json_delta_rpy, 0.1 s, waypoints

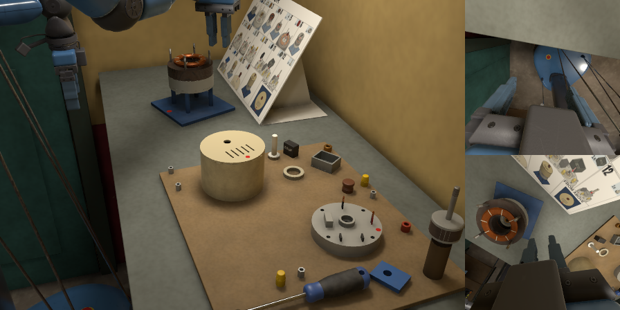R 523 171 1061, 3 3 -100, 80 -60 1, 24. L 161 211 945, 0 0 -100, 0 -100 0, 94. Base. Camera 252 -916 1406, 23 83 -51, 96 -27 -1

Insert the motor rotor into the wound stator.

{"right": {"position": {"x": 44.4, "y": -79.2, "z": 8.6}, "rotation": {"roll": 1.2, "pitch": -1.5, "yaw": -10.9}}, "left": {"position": {"x": 0.3, "y": 0.4, "z": -0.2}}, "base": {"forward": -0.4, "left": -0.6, "turn_left": 0.0}}
